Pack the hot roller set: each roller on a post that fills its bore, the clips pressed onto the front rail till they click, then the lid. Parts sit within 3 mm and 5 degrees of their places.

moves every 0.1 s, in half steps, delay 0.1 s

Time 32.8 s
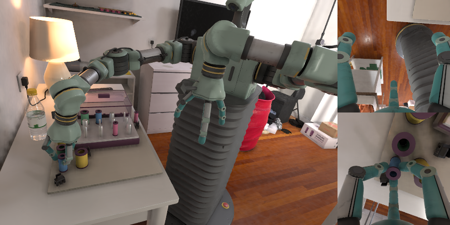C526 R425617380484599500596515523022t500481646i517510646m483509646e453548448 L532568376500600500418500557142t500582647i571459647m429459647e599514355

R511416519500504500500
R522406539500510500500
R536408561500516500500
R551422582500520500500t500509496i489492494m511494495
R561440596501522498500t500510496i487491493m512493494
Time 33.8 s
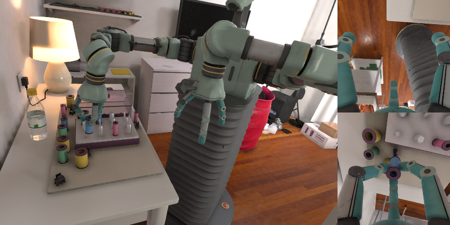C526 R443592409484599503599516501022t500481645i517509646m484509645e437533478 L532568377500600500418500557142t500582647i571459647m429459647e599514355

R571472610501522498500
R570472612501522498500
R570474612501524498500
R570482607501522498500
R567494601503522499500
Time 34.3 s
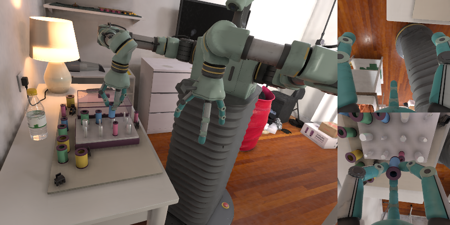C526 R457587432485599505598516485022t500481645i517509646m484509645e434532493 L532568377500600500418500557142t500582647i571459647m429459647e599514355

R556514581503518499500
R540532558501516498500
R524540533501512498500
R510538517501508498500t500507497i490492495m509495496
R506524506
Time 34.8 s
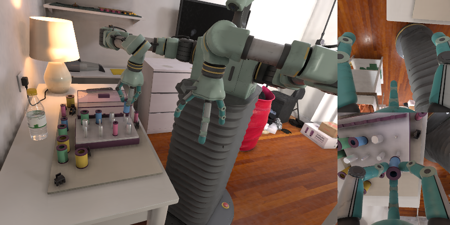C526 R467592446486599508595515473022t500481645i517509646m484509645e434537498 L532568377500600500418500557142t500582647i571459647m429459647e598514355

hold
Rt500508497
hold
hold
hold
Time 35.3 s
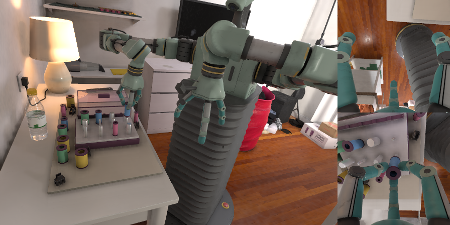C526 R467594446487599508595515472022t500480646i517509646m484509646e434538498 L532568377500600500418500557142t500582647i571459647m429459647e598514355

hold
R501498498
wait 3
R503502499499500497500i489493494m508494495
R501510498499500494500
R500516500499500494500
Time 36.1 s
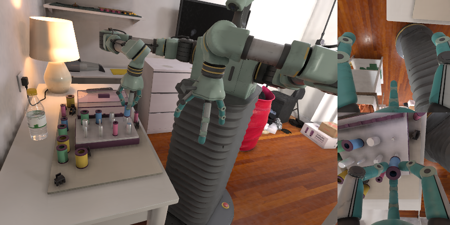C526 R467595446488599508595514472022t500480646i517509646m484508645e434538499 L532568377500600500418500557142t500582647i571459647m429459647e598514355

R500522500
R502534501
R503546499
R502554501
R503552499
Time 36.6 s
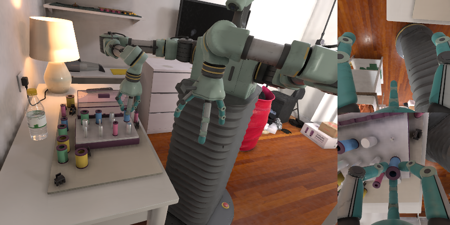C526 R466603446490599508595512472022t500480646i517509646m483508645e434544499 L532568377500600500418500557142t500582647i571459647m429459647e598514355

R502542501
R502530501498500499500
R502516501
Ri490493495m508495497
Rt500510496i489492494m509495496
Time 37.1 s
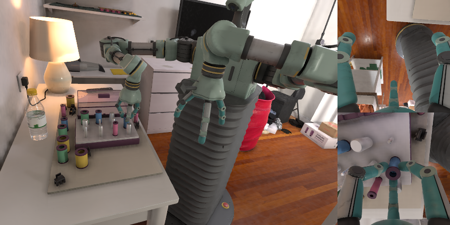C526 R466609446490599507595512472022t500480646i517509646m484508645e434547500 L532568377500600500418500557142t500582647i571459647m429459647e598514355

Rt500511495i487491493m510494495
Rt500513494i486491492m512493494
Ri485490491m513492493
R502500501t500506497i492495496m507496497
R502498501t500499500i500500501m500500501
R502496501t500498500i501501500m498501500
R502494501t500497500i502501500m497501500
R502488501i502501499m497501499
R502476501m498501500
R505460503
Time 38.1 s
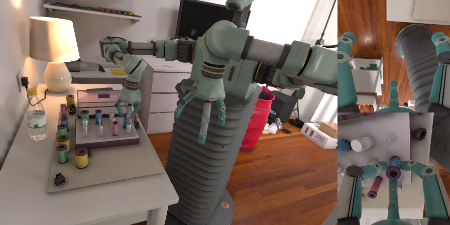C526 R466609446490599507595511472029t500477646i520510646m481510645e434546500 L532568376500600500418500557142t500582647i571459647m429459647e598514355

R504442508i502501501m499501501
R508438524499496494500t500499501i502502501m498502501
R510448550498490484500t500498501m498502501
R515474575496484473500
R516502588495480468500
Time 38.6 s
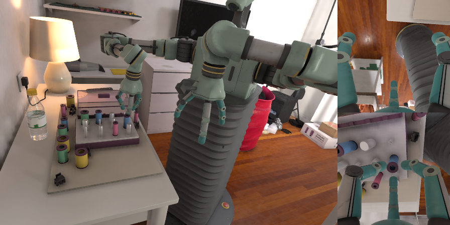C526 R467598451495600506597507475033t500475646i522512646m479512646e434542509 L532568376500600500418500557142t500582647i571459647m429459647e599514355

R516524590496478466500m499501500
R516536588499478466500
R513540581501480467500
R513538571501482469500
R513532559500486476500
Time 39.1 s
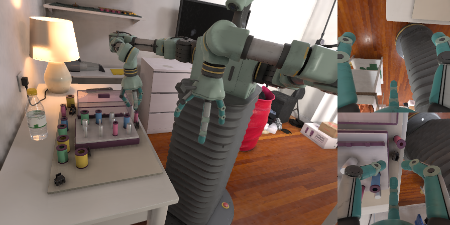C526 R471604469519598506598482491034t500475646i522512646m478513646e439543534 L532568377500600500418500557142t500582647i571459647m429459647e599514355

R512524547500490483500
R509514530
R506506516501498496500
hold
hold
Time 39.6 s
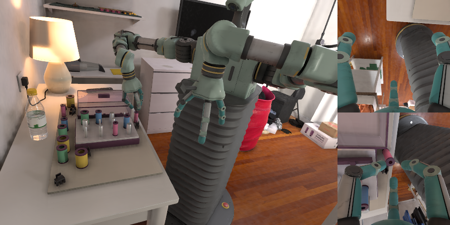C526 R473609477528596507596472496035t500475646i522512646m478513646e442542541 L532568377500600500418500557142t500582647i571459647m429459647e599514355

hold
R502522501t500502500i498499500m502499500
R500546500t500503499i496498499m504498499
R500556500t500501500i499499500m502499500
R500546500t500504499i495497498m505497498
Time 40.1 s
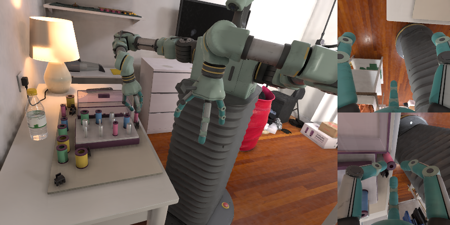C526 R472615477529596507596472496029t500477646i519511646m480511646e441544540 L532568377500600500418500557142t500582647i571459647m429459647e599514355

R502528501t500499500i501501500m499501500
Rt500499501i501501501m499501501
hold
hold
hold
hold
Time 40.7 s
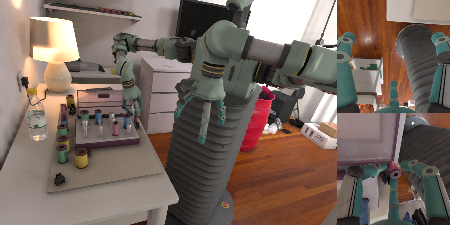C526 R472619477528596507596472496031t500476647i520512647m480512647e441545539 L532568377500600500418500557142t500582647i571459647m429459647e599514355

Rt500506500i493496500m507496500
Ri491495500m509495500
Rt500506500i495497500m505497500
Rt500506500m501499500
Rt500504498i494497497m506497497
Rt500508496i487493493m513492493
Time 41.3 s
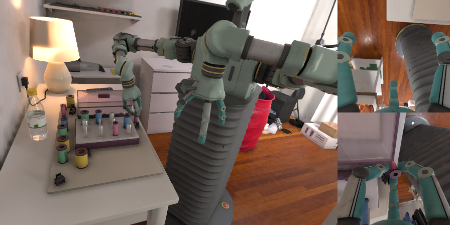C526 R472619477528596507596472496019t500483647i515509647m484509647e441545539 L532568377500600500418500557142t500582647i571459647m429459647e599514355

Rt500512493i481489489m519489489
Rt500513493i481490489m520489489
R503490499m519490489
R503476499
R502454497m519491489
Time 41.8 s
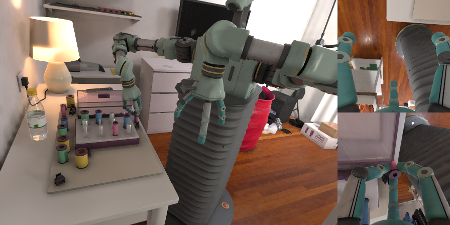C526 R472618477528596507596472496016t500484646i514507646m486508647e441545539 L532568377500600500418500557142t500582647i571459647m429459647e599514355

R500434493499504502500
R491418482499510504500
R482410466499518504500
R471412449499524504500
R465422438499528504500
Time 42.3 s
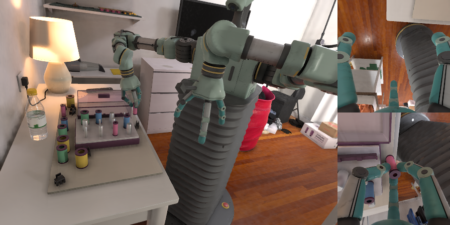C526 R469602472527596504596474488016t500484646i514507646m486508647e440542538 L532568377500600500418500557142t500582647i571459647m429459647e599514355

R463440434501526506500e479492445
R465456441501522506500e481494449
R472474452499516504500e486492457
R481492468499512504500e491500470
R491502482
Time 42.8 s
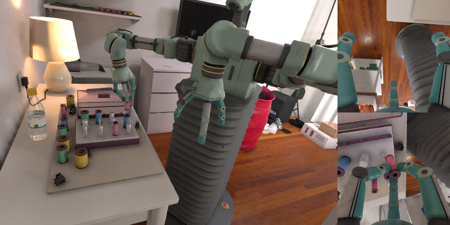C526 R462594460524597500594477473016t500484646i514507646m486508647e437540529 L532569376500600500418500557142t500582647i571459647m429459647e598514355

R497504493i481492489m520491489
hold
hold
hold
R503502499496500502500
R503508499495500504500
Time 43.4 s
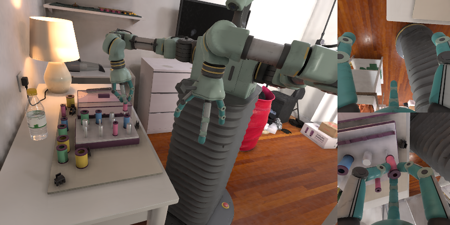C526 R461595459523597500593478472016t500484646i514508646m486508647e437541528 L532568377500600500418500557142t500582647i571459647m429459647e599514355

R502514501
R503520502
R502532501
R502546501
R502554501i481493489m520492488
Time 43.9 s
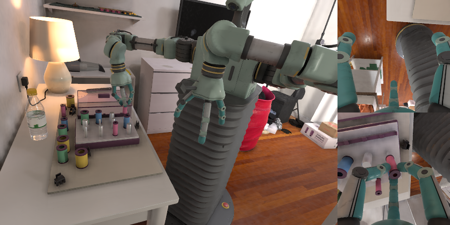C526 R461601459522598498594479472016t500484646i514508646m486508647e437542529 L532568377500600500418500557142t500582647i571459647m429459647e599514355

R504552501
R504540501
R504528501
R503516499
hold
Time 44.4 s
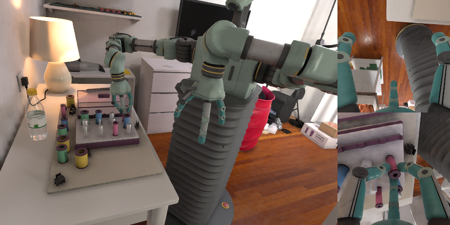C526 R461609459522598498594479472016t500485646i514508646m486508646e438545529 L532568377500600500418500557142t500582647i571459647m429459647e599514355

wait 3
R504498501t500506498i490496496m510496496
R503496502t500499500i499500500m500499500
R504494501t500498500i501501500m499501500
R504492501t500498500i502501500m498501500
R503480499t500497500i503502500m498502500
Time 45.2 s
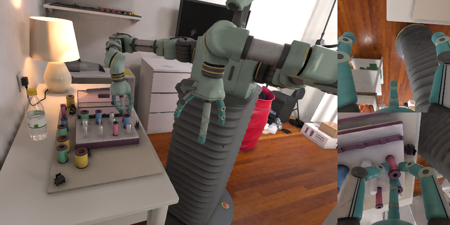C526 R461609459522598498594479472020t500482646i516509647m484509647e438545529 L532568377500600500418500557142t500582647i571459647m429459647e598514355

R502466501t500497500i503502500m497502500
R495444504
R485428512499496502500t500498500i502501500
R456428523499488504500t500498500m499500500
R425440536500480507500m499500500
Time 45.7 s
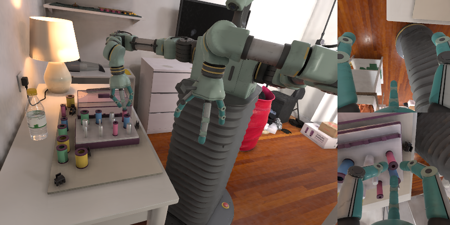C526 R458598460521598498595479475028t500478646i519511647m481511647e438541532 L532568377500600500418500557142t500582647i571459647m429459647e599514355

R400468548502474508500
R389492553502470508500
R386512556501470510500
R386520556498470511500
R383522556498470511500
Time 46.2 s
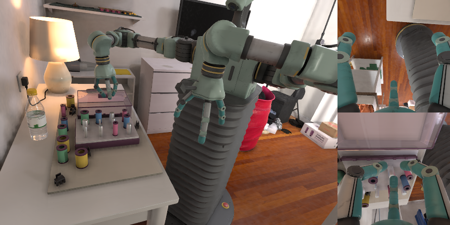C526 R435597471515599501599485494029t500478646i520511647m481511647e441539539 L532568377500600500418500557142t500582647i571459647m429459647e599514355

R383522556499470512500
R386522556499470512500
R386522556498470511500
R384520555498470511500
R384520555498470511500
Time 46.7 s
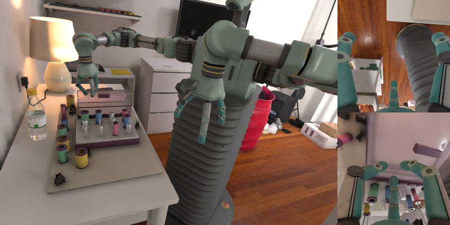C526 R409602483508600502598492516029t500478646i520511647m481511647e442539542 L532568377500600500418500557142t500582647i571459647m429459647e599514355

R387522554497470512500
R395524552496470509500
R408522547496474509500
R424522538497478508500
R447522529498484506500e491502477
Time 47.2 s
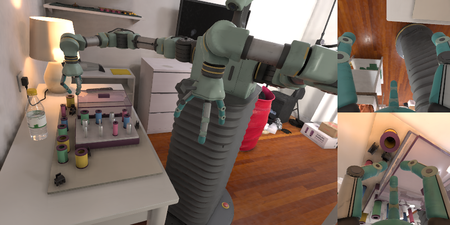C526 R387608493502600500593498536029t500478646i520511647m481511647e440541538 L532568377500600500418500557142t500582647i571459647m429459647e599514355

R467520521498490506500
R483512510
hold
hold
R503496502500500500500
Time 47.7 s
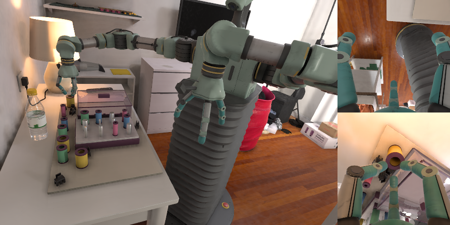C526 R382611496500600500592500540029t500478646i520511647m481511647e440541536 L532568377500600500418500557142t500582647i571459647m429459647e599514355

hold
hold
R503496499
R502502501t500491501i507504500m492504500
R501510503t500489501i509505500m491505500
R500520507
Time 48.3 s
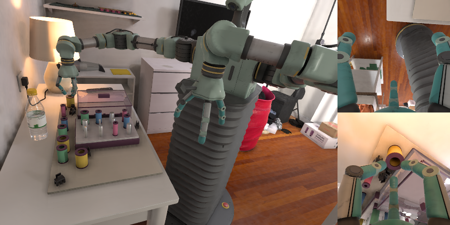C526 R382612496500600500592500540041t500470647i524514647m475514647e440541536 L532568377500600500418500557142t500582647i571459647m429459647e599514355

R499528509
R499528509
R498524506
R499516504
hold
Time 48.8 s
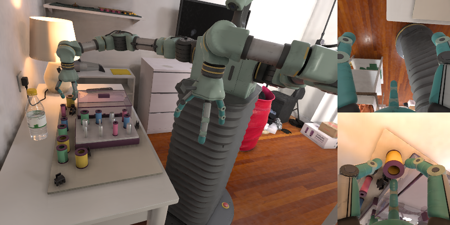C526 R381618497500600500592500540050t500467647i528516647m472516647e439543535 L532568377500600500418500557142t500582647i571459647m429459647e599514355

hold
R503498502
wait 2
Rt500506500i496498500m504498500
Ri495498500m505497500
Rt500506500i495498500m505497500
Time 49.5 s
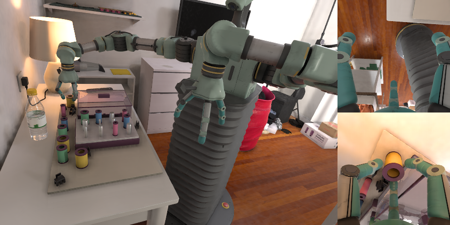C526 R381618498500600500592500540043t500471647i526515647m474515647e439543535 L532568377500600500418500557142t500582647i571459647m429459647e599514355

Rt500506500i495497500m505497500
Rt500502500i496497500m505497500
Rt500504498i496497498m504498498
Rt500510496i490494495m511494495
Rt500516493i483490491m517490491
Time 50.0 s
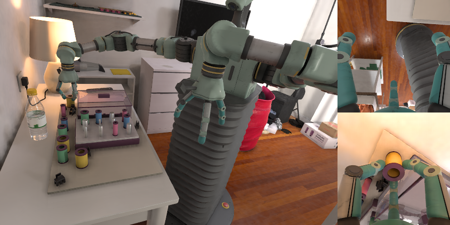C526 R381618498500600500592500540036t500474647i523513647m478513647e439543535 L532568377500600500418500557142t500582647i571459647m429459647e599514355

R503492499t500516493i482490491m518489491
R504478493t500515494
R508458484i483489492
R512432472
R515412457500498500500
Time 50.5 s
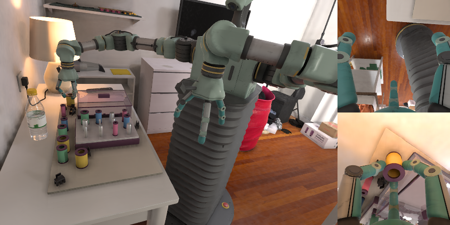C526 R381613496500600500592500540035t500475646i522514646m478513646e439542535 L532568377500600500418500557142t500582647i571459647m429459647e599514355

R519400436500496500500
R524398417500492500500
R529404404500492500500
R533410394500490500500
R534418388500492500500
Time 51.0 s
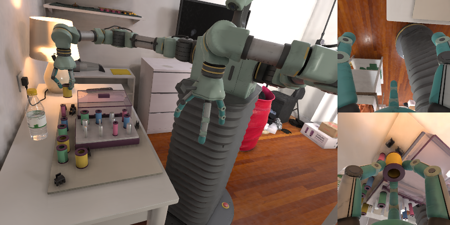C526 R386593478500600499590500544035t500475646i522514646m478513646e437537528 L532568377500600500418500557142t500582647i571459647m429459647e599514355

R535422384500490500500
R538424383500492500500
R543424386500490500500
R556422398500492500500
R571418413500490500500
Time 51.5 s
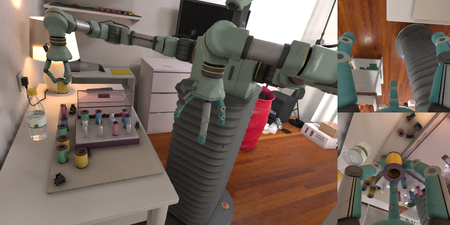C526 R394578454500600500587500550035t500475646i522514646m478513646e434530511 L532568376500600500418500557142t500582647i571459647m429459647e599514355

R591418440500490500500
R607420466500490500500
R618424493500492500500
R622428512500492500500
R624430523501492498500
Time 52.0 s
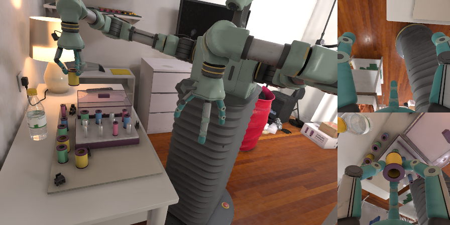C526 R415561446499600500583501556035t500475646i522514646m478513646e435523511 L532568377500600500418500557142t500582647i571459647m429459647e599514355

R626434527501492498500
R631442528501490498500
R629460527501490498500
R613508525501490498500
R589558521499492497500
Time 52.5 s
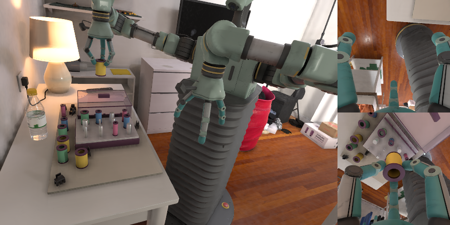C526 R441552452499600500579501561035t500475646i522514646m478513646e436520516 L532568377500600500418500557142t500582647i571459647m429459647e599514355

R558604515499492497500
R530624508499492497500
R512632503501490498500
R506628502501492498500
R504616501500492500500
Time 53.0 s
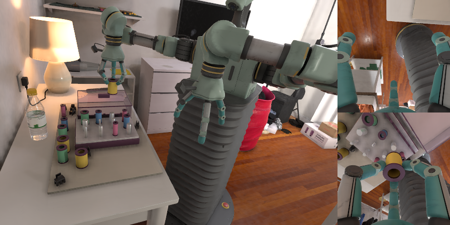C526 R448577453500600501575500566035t500475646i522514646m478513646e435534520 L532568377500600500418500557142t500582647i571459647m429459647e598514355

R504598501498494499500
R504574501
R503554502499496502500
R502530501499498502500i484488492m517489492
hold
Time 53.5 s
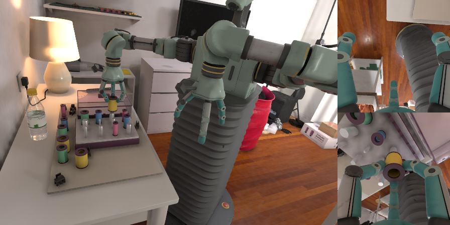C526 R448594453500600500573500569035t500475646i522514646m478513646e435541522 L532568377500600500418500557142t500582647i571459647m429459647e599514355

hold
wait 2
R502500501
R502504501
R502512501
R502518501
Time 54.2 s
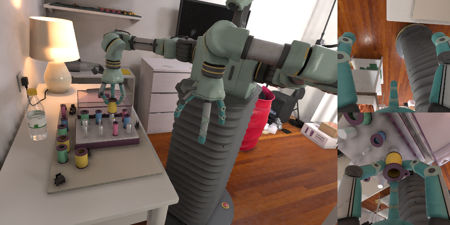C526 R448595453500600500573500569035t500475647i523513646m479513646e436541522 L532568377500600500418500557142t500582647i571459647m429459647e599514355

R502532501
R503544499
R503552499
R503552499
R502542501
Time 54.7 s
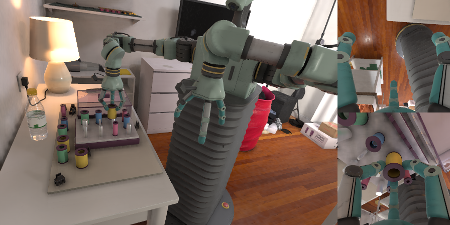C526 R448605453500600500573500569035t500475647i523513646m479513646e436545522 L532568377500600500418500557142t500582647i571459647m429459647e599514355

R502528501
R503514499
hold
hold
Ri483488492m515489492
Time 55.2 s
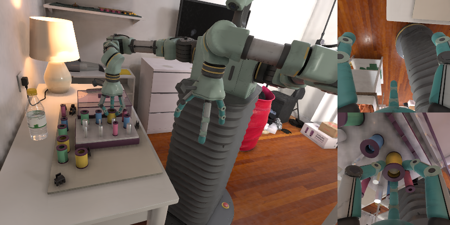C526 R448609453500600500573500569035t500475647i523513646m479513646e436546522 L532568377500600500418500557142t500582647i571459647m429459647e599514355

R503500502
hold
Rt500508498i491494497m508494497
R503498502t500501500i499500500m501500500
R503496502t500499500i501501500m499501500
R503494502t500498500i502501500m498501500
R503486502t500497500i503502500m497502500
R502474501t500494499i505503500m495503500
R498454503i503502500
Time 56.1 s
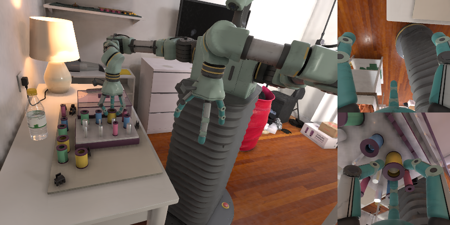C526 R448607453500600500573500569044t500470647i527516647m475515647e436546523 L532568377500600500418500557142t500582647i571459647m429459647e598514355

R489432505t500497500
R464426510
R428436517m499500500
R398464526
R382494532
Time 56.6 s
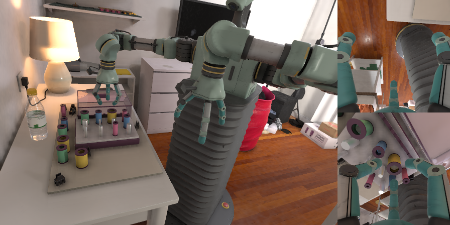C526 R437595456500600500573500569050t500467647i528517647m472517647e436541526 L532568377500600500418500557142t500582647i571459647m429459647e599514355

R376516535
R373528535
R373532535
R372534537
R375534536
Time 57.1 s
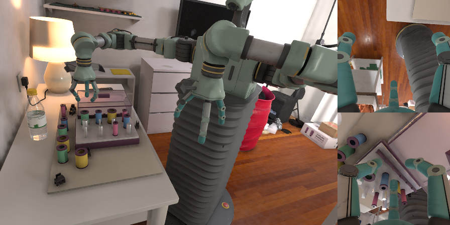C526 R410601463501600500573499569050t500467647i528517647m472516647e437541528 L532568377500600500418500557142t500582647i571459647m429459647e599514355

R378532534
R391532530
R406532526
R427532519
R452530511
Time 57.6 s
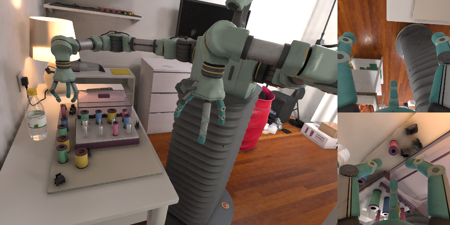C526 R387608469501600500573499569050t500467647i528517647m472516647e435544521 L532568377500600500418500557142t500582647i571459647m429459647e599514355

R475522505
R492512502
R499502502
hold
hold
R504502501t500505500i497498500m504498500
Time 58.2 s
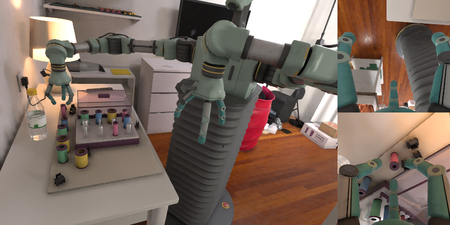C526 R383612470500600500573500569050t500467647i528517647m472516647e435545518 L532568377500600500418500557142t500582647i571459647m429459647e599514355

R506510502t500506500i496497500
R506520502t500506500i496497500m504497500
R506526502t500504500i496497500m504497500
R504526501t500503499i497498499m504498499
R504522501t500508497i491495496m509495496
